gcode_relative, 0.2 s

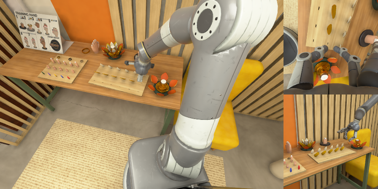R 596 55 136, 33 9 -94, 92 -24 30, 16, tips 0 -20 176, 30 124 157, 0 18 178, -30 124 157. Base. Head -10 56. Camera 10 144 771, 55 -10 -83, -17 -98 0

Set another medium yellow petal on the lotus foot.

G91 G1 X-1.3 Y18.5 Z-2.5 A-2.7 B-2.1 C-4.2 S15.4
